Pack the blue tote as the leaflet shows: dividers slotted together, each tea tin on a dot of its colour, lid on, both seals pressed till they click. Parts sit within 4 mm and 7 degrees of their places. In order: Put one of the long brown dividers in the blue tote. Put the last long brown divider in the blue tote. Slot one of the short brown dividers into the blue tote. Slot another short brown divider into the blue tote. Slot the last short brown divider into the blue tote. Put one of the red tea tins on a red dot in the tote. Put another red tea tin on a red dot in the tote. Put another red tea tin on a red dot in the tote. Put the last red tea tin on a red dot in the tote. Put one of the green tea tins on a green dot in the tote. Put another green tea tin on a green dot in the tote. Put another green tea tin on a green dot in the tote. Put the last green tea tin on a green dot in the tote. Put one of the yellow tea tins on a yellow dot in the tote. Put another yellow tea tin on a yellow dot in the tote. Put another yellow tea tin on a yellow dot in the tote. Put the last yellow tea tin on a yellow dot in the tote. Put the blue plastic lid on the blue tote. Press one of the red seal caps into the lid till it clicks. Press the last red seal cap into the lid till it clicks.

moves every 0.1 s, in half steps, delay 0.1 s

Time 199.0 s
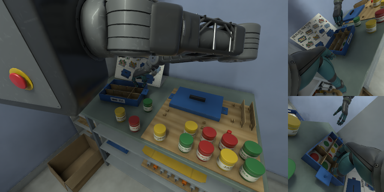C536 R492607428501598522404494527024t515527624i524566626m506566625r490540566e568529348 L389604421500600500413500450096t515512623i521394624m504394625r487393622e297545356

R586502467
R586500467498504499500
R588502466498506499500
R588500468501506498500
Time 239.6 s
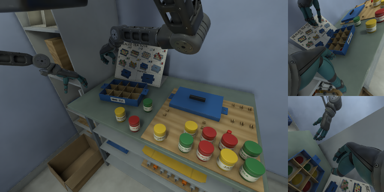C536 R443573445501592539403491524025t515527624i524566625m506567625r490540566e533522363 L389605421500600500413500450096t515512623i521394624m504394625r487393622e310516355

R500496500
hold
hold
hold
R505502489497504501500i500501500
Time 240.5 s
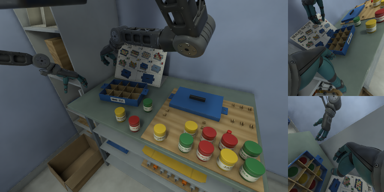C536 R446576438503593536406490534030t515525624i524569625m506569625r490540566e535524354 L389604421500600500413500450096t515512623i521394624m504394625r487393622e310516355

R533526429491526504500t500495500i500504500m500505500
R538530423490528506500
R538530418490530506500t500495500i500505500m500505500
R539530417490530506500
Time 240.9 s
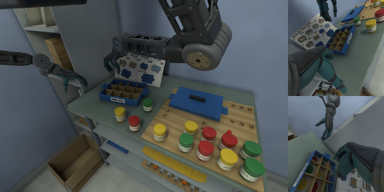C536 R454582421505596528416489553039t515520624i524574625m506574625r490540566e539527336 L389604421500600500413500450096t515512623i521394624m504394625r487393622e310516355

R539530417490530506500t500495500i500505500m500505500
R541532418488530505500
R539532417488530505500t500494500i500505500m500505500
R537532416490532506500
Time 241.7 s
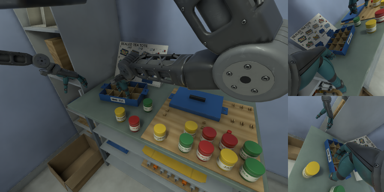C536 R471595385504599510449494586060t515509624i524584625m506585625r490540566e541520296 L389604421500600500413500450096t515512623i521394624m504394625r487393622e310516355

R536532418490530506500t500496500i500505500m500504500
R536530422491528504500t500496500m500503500
R533530429491526504500t500496500i500503500m500503500
R526534448492520503500
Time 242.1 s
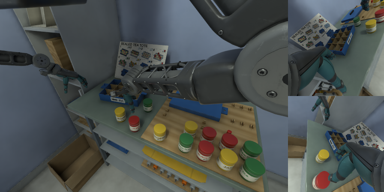C536 R478602368501600502468498595070t515504624i524589625m506589625r490540566e537512281 L389604421500600500413500450096t515512623i521394624m504394625r487393622e310516355

R517538466495512502500
R507536486497506501500m500501500
R502528496
R500516500
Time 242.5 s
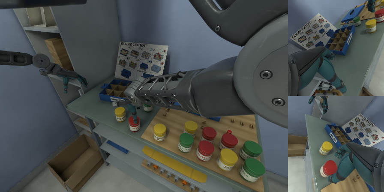C536 R481608363500600499474501597072t515503624i524590625m506590625r490540566e535512278 L389604421500600500413500450096t515512623i521394624m504394625r487393622e310516355

hold
hold
hold
R499510502t500501500
R499520502t500502500i500499500m500499500
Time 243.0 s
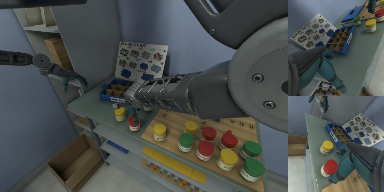C536 R481610363500600499474501597072t515503624i524590625m506590625r490540566e533513278 L389604421500600500413500450096t515512623i521394624m504394625r487393622e310516355

R500524500
R500524500t500502500i500498500
R500520500m500498500
R499514502
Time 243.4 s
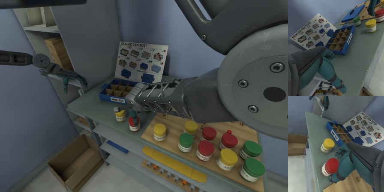C536 R481615363500600499474501597069t515505624i524588625m506589625r490540566e531516279 L389604421500600500413500450096t515512623i521394624m504394625r487393622e310516355

R500508500
hold
hold
Rt500506500i500494500m500495500
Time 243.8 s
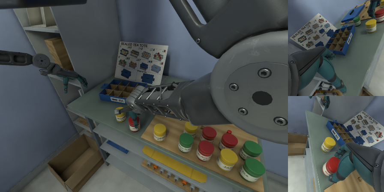C536 R481616363500600499474501597068t515505624i524588625m506588625r490540566e530516279 L389604421500600500413500450096t515512623i521394624m504394625r487393622e310516355

hold
Rt500506500i500494500m500495500
Rt500505500i500495500m500495500
Rt500504500i500495500m500495500
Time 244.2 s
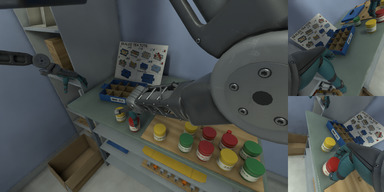C536 R481616363500600499474501597054t515512624i524581625m506582625r490540566e530516279 L389604421500600500413500450096t515512623i521394624m504394625r487393622e310516355

Rt500504500i500495500m500495500
Rt500499500i500500501m500495500
Rt500500501m500499500
Rt500506500i500498500m500498499
Rt501513499i499494499m500496499r500500497
Rt501516498i499492499m500494499
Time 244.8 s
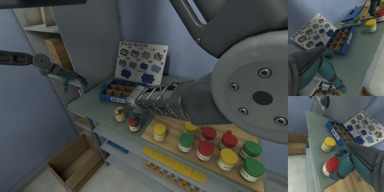C536 R481616363500600499474501597049t515514625i524578626m506578625r490540565e530516279 L389604421500600500413500450096t515512623i521394624m504394625r487393622e310516355

Rm500493499r500500497
Rt501516498i500492499m500492498r500500497
hold
Rr500500497
R500496500i499492499r500501497
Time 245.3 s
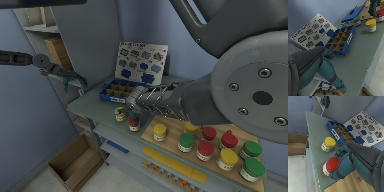C536 R481616363500600499474501597048t515515625i524578626m506577625r490540561e530516279 L389604421500600500413500450096t515512623i521394624m504394625r487393622e310516355

R500486500
R500472500
R500454500r500501498
R500440500
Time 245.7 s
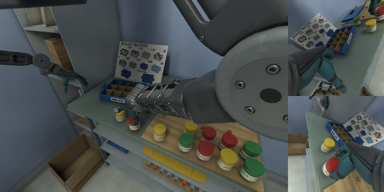C536 R481612363500600499474501597048t515515625i524577626m506577625r490541558e533514278 L389604421500600500413500450096t515512623i521394624m504394625r487393622e310516355

R500426500
R500422504r500501499
R493438528e527490518
R487462554500496500500
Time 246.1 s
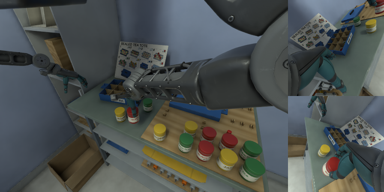C536 R480597364500600499474501597048t515515625i524577626m506577625r490542556e539508279 L389604421500600500413500450096t515512623i521394624m504394625r487393622e310516355

R482482576
R481494584500496500500
R477498587500494500500
R478498590500494500500
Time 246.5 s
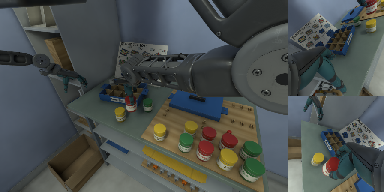C536 R477594380500600499471501596048t515515625i524577626m506577625r490543556e538519291 L389604421500600500413500450096t515512623i521394624m504394625r487393622e310516355

R479498588500494500500
R477498587502494501500
R477500587502494501500
R477500587500496500500
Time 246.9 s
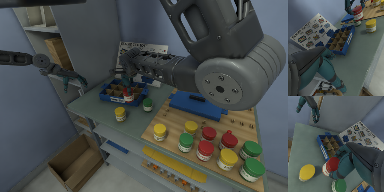C536 R472593399500600500467500594048t515515625i524577626m506577625r490543556e533529307 L389604421500600500413500450096t515512623i521394624m504394625r487393622e310516355

R477500587500496500500
R477498587500494500500
R478498585500494500500
R478498585502496501500
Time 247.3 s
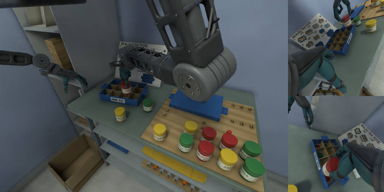C536 R467594418501600499463501593048t515515625i524577626m506577625r490543556e526535323 L389604421500600500413500450096t515512623i521394624m504394625r487393622e310516355

R480500586502496501500
R479500588500494500500
R479498588500494500500
R479498588502496501500
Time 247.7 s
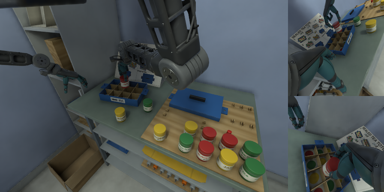C536 R462594436501600499459501591048t515515625i524577626m506577625r490543556e519537341 L389604421500600500413500450096t515512623i521394624m504394625r487393622e310516355

R481498584502496501500
R481500580500494500500
R483508565
R487516549500498500500
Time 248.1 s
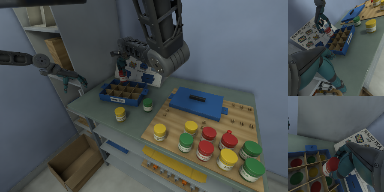C536 R458594454501600499456501590048t515515625i524577626m506577625r490543556e512535356 L389604421500600500413500450096t515512623i521394624m504394625r487393622e310516355

R492524525
R497524510
R500516500502500501500
hold
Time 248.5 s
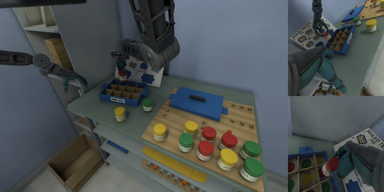C536 R456599459500600499456501590048t515515625i524577626m506577625r490543556e509534359 L389604421500600500413500450096t515512623i521394624m504394625r487393622e310516355

R503500499
hold
hold
hold
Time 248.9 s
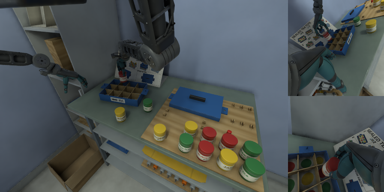C536 R456599459500600500456500590048t515515625i524577626m506577625r490543556e509534359 L389604421500600500413500450096t515512623i521394624m504394625r487393622e310516355

R500506500
R498514499
R498518499
R497520501
R499524502
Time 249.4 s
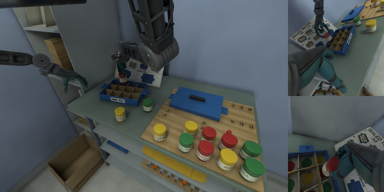C536 R456601459500600500456500590048t515515625i524577626m506577625r490543556e508534359 L389604421500600500413500450096t515512623i521394624m504394625r487393622e310516355

R500528500
R500532500
R498532499
R497528501
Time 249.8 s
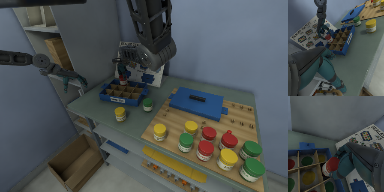C536 R456608459500600500456500590048t515515625i524577626m506577625r490543556e506534360 L389604421500600500413500450096t515512623i521394624m504394625r487393622e310516355

R500524500
R500520500
R500518500
R500514500
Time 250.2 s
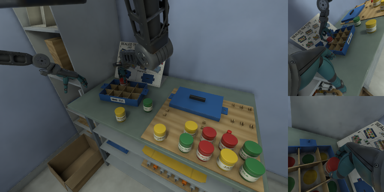C536 R456613459500600500456500590048t515515625i524577626m506577625r490543556e504534361 L389604421500600500413500450096t515512623i521394624m504394625r487393622e310516355

R502510501
R502506501
hold
hold
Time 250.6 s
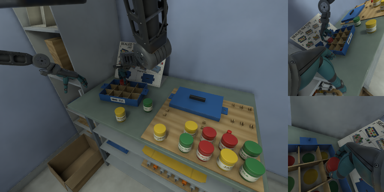C536 R456615459500600500456500590051t515513625i524578626m506578625r490543556e503534362 L389604421500600500413500450096t515512623i521394624m504394625r487393622e310516355

Rt501508499i499496500m500497500
Rt500499500i500499500m500499500
Rt500498500i500502500m500502500
Rt500496500i500504500m500504500
Rt500492500i500510500m500510500r500499502
Rt500493500r500499505
Rt500496500i500505500r500499505
Rm500501500r500499506
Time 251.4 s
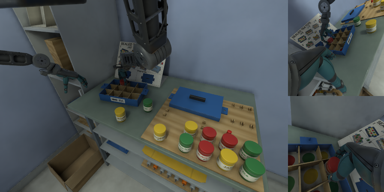C536 R456615459500600500456500590067t515506625i524588626m506588625r490542560e503534362 L389604421500600500413500450096t515512623i521394624m504394625r487393622e310516355

Rr500499505
Rr500499504
Rr500499503
hold
hold
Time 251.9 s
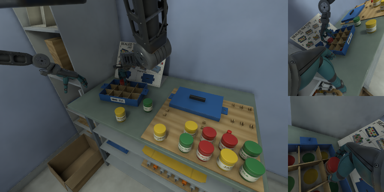C536 R456615459500600500456500590067t515506625i524587626m506587625r490540566e503534362 L389604421500600500413500450096t515512623i521394624m504394625r487393622e310516355

R500486500
R500470500
R503454499
R506446492
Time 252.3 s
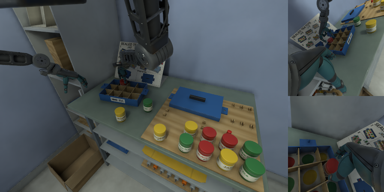C536 R456610459500600500456500590067t515506625i524587626m506587625r490540566e506534360 L389604421500600500413500450096t515512623i521394624m504394625r487393622e310516355

R525458468e546504465
R548480444500502500500
R563494426498504499500
R567500424498504499500
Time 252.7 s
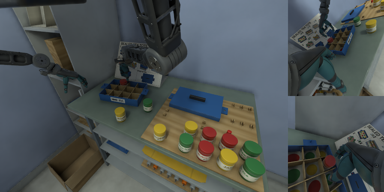C536 R465604448501600500457500590067t515506625i524587626m506587625r490540566e517536349 L389604421500600500413500450096t515512623i521394624m504394625r487393622e310515355

R569500425500504500500
R570500423i500501500m500501500
R568500422499504502500
R567500424499504502500
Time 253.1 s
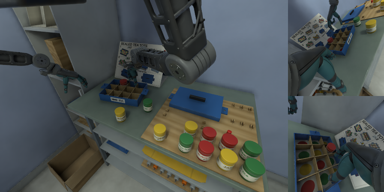C536 R480603432500600500459500591067t515506625i524588626m506588625r490540566e530533332 L389604421500600500413500450096t515512623i521394624m504394625r487393622e310515355

R569502425500504500500
R570502423498504499500t500499500
R569502425498504499500
R570500426500504500500
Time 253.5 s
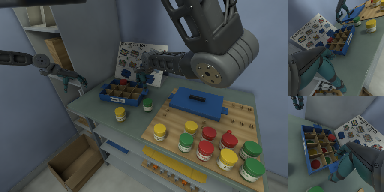C536 R494603416500600500462500593068t515505625i524588626m506588625r490540566e541525317 L389604421500600500413500450096t515512623i521394624m504394625r487393622e310515355

R570500426500504500500
R569500425m500501500
R567502424500504500500
R567500424500504500500
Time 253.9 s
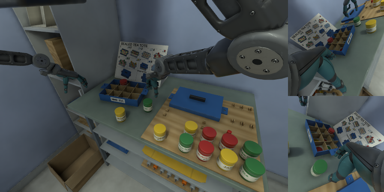C536 R509603399500600500465500594069t515505625i524588626m506589625r490540566e552512305 L389604421500600500413500450096t515512623i521394624m504394625r487393622e310515355

R567500424500504500500
R568500426500504500500t500499500i500501500
R568502426
R567502424498504499500
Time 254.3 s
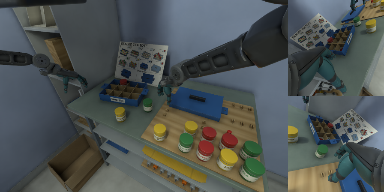C536 R524603383500600500467500594069t515505625i524589626m506589625r490540566e559497297 L389604421500600500413500450096t515512623i521394624m504394625r487393622e310515355

R568502422498504499500
R561504427500504500500
R539502457500502500500
R514500485e498492490
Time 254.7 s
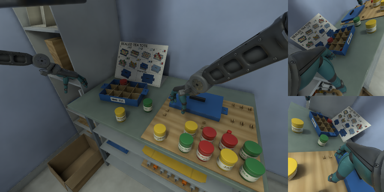C536 R535604370500600500470500595070t515504625i524589626m506589625r490540566e561487293 L389604421500600500413500450096t515512623i521394624m504394625r487393622e310515355

R502500501
Re492508489
Re491510487
Re489510486
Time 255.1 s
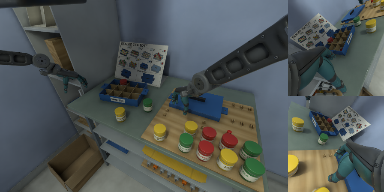C536 R536604369500600500469500595070t515504625i524589626m506589625r490540566e560487290 L389604421500600500413500450096t515512623i521394624m504394625r487393622e310516355

Re487510485
Re486510484
Re485514481
Re481516479
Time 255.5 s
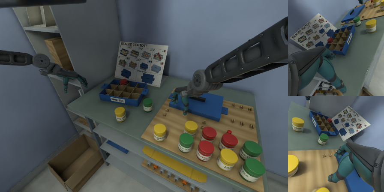C536 R536604369500600500469500595070t515504625i524589626m506589625r490540566e558489288 L389604421500600500413500450096t515512623i521394624m504394625r487393622e310515355

Re477520475
Re470524471
Re462530468
Re454534466
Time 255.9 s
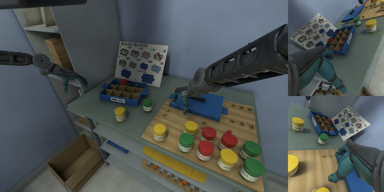C536 R536604369500600500469500595070t515504625i524589626m506589625r490540566e553493283 L389604421500600500413500450096t515512623i521394624m504394625r487393622e310516355

Re445540466
Re440542468
Re434546472
Re429548476
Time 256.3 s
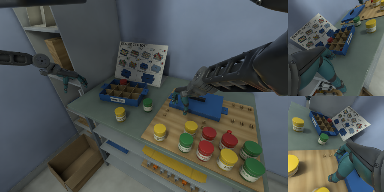C536 R536604369500600500469500595070t515504625i524589626m506589625r490540566e538504274 L389604421500600500413500450096t515512623i521394624m504394625r487393622e310515355

Re427548481
Re424550487
Re422550495
Re420548503
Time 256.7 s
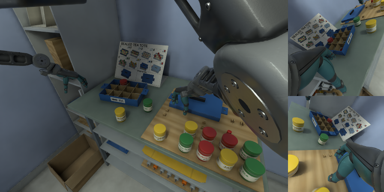C536 R536604369500600500469500595070t515504625i524589626m506589625r490540566e522514271 L389604421500600500413500450096t515512623i521394624m504394625r487393622e310516355

Re420546509
Re420544516
Re422542522
Re423542529
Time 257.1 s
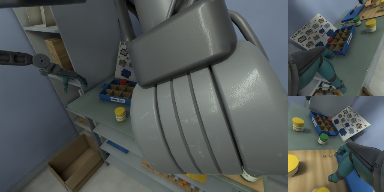C536 R536604369500600500469500595070t515504625i524589626m506589625r490540566e505523274 L389604421500600500413500450096t515512623i521394624m504394625r487393622e310515355

R511500487m500501500e448526519
R537500458500502500500
R562500433498504499500
R571500424498504499500e511482483
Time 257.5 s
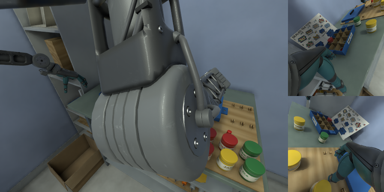C536 R543604361500600500471500596070t515504625i524589626m506590625r490540566e500525274 L389604421500600500413500450096t515512623i521394624m504394625r487393622e310516355

R569500425500504500500t500499500i500501500
R564500429500504500500
R561500432500504500500
R550506444
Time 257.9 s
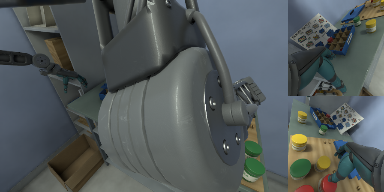C536 R557604346500600500473500596071t515504625i524590626m506590625r490540566e503521271 L389604421500600500413500450096t515512623i521394624m504394625r487393622e310515355

R535514461
R519520480
R506522492
hold
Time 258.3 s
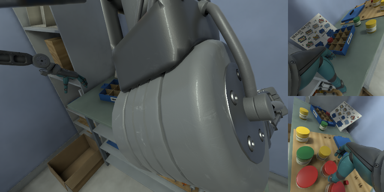C536 R562607340500600500474500597071t515504625i524590626m506590625r490540566e505521272 L389604421500600500413500450096t515512623i521394624m504394625r487393622e310515355

hold
hold
hold
R500510500t500501500i499501500m500499500
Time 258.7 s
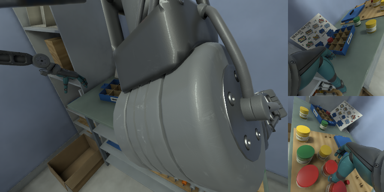C536 R562608340500600500474500597071t515504625i524590626m506590625r490540566e505522272 L389604421500600500413500450096t515512623i521394624m504394625r487393622e310515355

R500520500t500506500i499499500m500497500r500501498
R500524500t500501500i500501500m500499500r500501500
R500524500t500506500i500497500m500497500r500500498
R500520500t500500499i500501500m500499500r500500501
